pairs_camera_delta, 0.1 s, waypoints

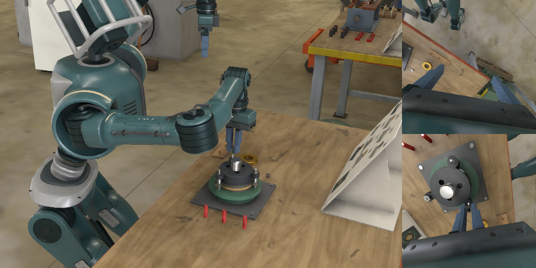R 92 39 1519, -2 90 44, -86 -24 45, 12. L 14 -291 1801, -2 90 44, 4 -44 90, 110. Base. Camera 822, 2 -90 -44

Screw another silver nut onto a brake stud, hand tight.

R: position x=+0 y=+1 z=+1 rotation rx=+0.0 ry=+0.1 rz=+0.0 grip=-12 | L: position x=+0 y=+1 z=+1 | base forward=+0 left=+0 turn_left=+0.0
